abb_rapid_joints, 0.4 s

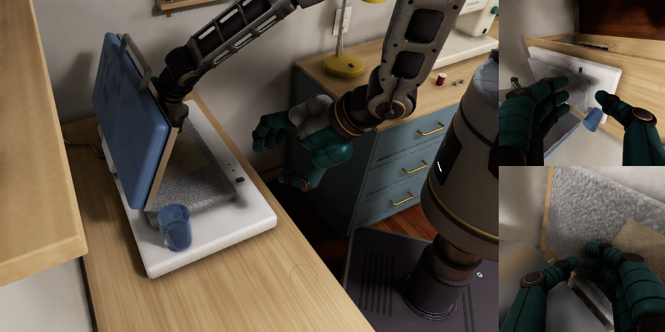R joints -24 89 -20 44 140 -31 70, 1044 75 900, 57 -16 -81, -77 24 -59, 15, tips 0 -23 232, 37 20 234, 0 20 234, -37 20 234. L joints 10 31 -7 146 -14 -34 -47, 580 208 1015, 58 -22 -79, -58 57 -58, 60, tips 0 46 232, 37 -42 235, 0 -43 234, -37 -43 234. Torso joints 231. Camera 441 861 1625, 23 -69 -69, -95 -31 -1
T_ROB_R: MoveAbsJ [-24.1,88.6,-20.5,44.4,140.0,-31.1,70.0], vmax, fine, tool0;
T_ROB_R: g_MoveTo 15.3;
T_ROB_R: Set_thumb [0.0,-23.5,231.9];
T_ROB_R: Set_index [36.8,19.7,234.2];
T_ROB_R: Set_middle [0.0,20.1,234.2];
T_ROB_R: Set_ring [-36.8,20.1,234.3];
T_ROB_L: MoveAbsJ [10.0,30.8,-6.7,146.1,-14.5,-33.7,-46.8], vmax, fine, tool0;
T_ROB_L: g_MoveTo 60.5;
T_ROB_L: Set_thumb [0.0,45.9,232.2];
T_ROB_L: Set_index [36.8,-42.4,234.7];
T_ROB_L: Set_middle [0.0,-42.9,234.3];
T_ROB_L: Set_ring [-36.8,-43.0,234.4];
Set_torso [230.6];

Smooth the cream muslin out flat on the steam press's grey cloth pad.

T_ROB_R: MoveAbsJ [-24.8,81.4,-19.0,56.4,133.3,-25.2,71.3], vmax, fine, tool0;
T_ROB_R: g_MoveTo 16.0;
T_ROB_R: Set_thumb [0.0,-23.9,232.1];
T_ROB_R: Set_index [36.9,21.4,234.7];
T_ROB_R: Set_middle [0.0,20.5,234.5];
T_ROB_R: Set_ring [-36.9,20.5,234.4];
T_ROB_L: MoveAbsJ [9.8,30.4,-6.7,146.2,-14.3,-33.5,-46.8], vmax, fine, tool0;
T_ROB_L: g_MoveTo 60.9;
T_ROB_L: Set_thumb [0.0,46.1,232.1];
T_ROB_L: Set_index [36.9,-43.2,234.4];
T_ROB_L: Set_middle [0.0,-42.3,234.3];
T_ROB_L: Set_ring [-36.9,-43.1,234.3];
Set_torso [228.5];
